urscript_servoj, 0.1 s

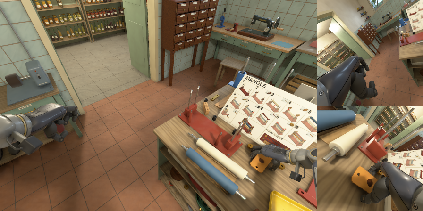R joints 76 44 -55 51 73 -70 -86, 457 -509 20, 8 -6 -100, 78 62 3, 74, tips 15 2 125, 24 92 125, 7 91 125, -10 40 66, -21 39 60. L joints 103 100 -87 128 88 -33 15, 418 286 335, 28 -8 -96, -91 28 -29, 20, tips 17 -23 106, 17 -72 108, 6 -43 74, -10 -40 66, -21 -39 60. Torso joints 671. Base. Head 0 43. Camera 115 0 717, 73 0 -68, 0 -100 0
servoj([1.3341, 0.7741, -0.9533, 0.8960, 1.2774, -1.2260, -1.4993]) # right
rq_move(57) # right
set_thumb([0.015, 0.002, 0.125]) # right
set_index([0.024, 0.092, 0.125]) # right
set_middle([0.007, 0.091, 0.125]) # right
set_ring([-0.010, 0.040, 0.066]) # right
set_little([-0.021, 0.039, 0.060]) # right
servoj([1.7917, 1.7471, -1.5128, 2.2275, 1.5339, -0.5776, 0.2588]) # left
rq_move(202) # left
set_thumb([0.017, -0.023, 0.106]) # left
set_index([0.017, -0.072, 0.108]) # left
set_middle([0.006, -0.043, 0.074]) # left
set_ring([-0.010, -0.040, 0.066]) # left
set_little([-0.021, -0.039, 0.060]) # left
set_torso([0.671])
set_base([0.000, 0.000, 0.0000])
set_head([0.0010, 0.7496])

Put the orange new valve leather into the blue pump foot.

servoj([1.3308, 0.7764, -0.9528, 0.8932, 1.2779, -1.2246, -1.4987]) # right
rq_move(68) # right
set_thumb([0.015, 0.005, 0.125]) # right
set_index([0.023, 0.088, 0.125]) # right
set_middle([0.007, 0.087, 0.125]) # right
set_thumb([0.017, -0.022, 0.106]) # left
set_index([0.017, -0.071, 0.108]) # left
set_base([0.000, 0.000, -0.0001])
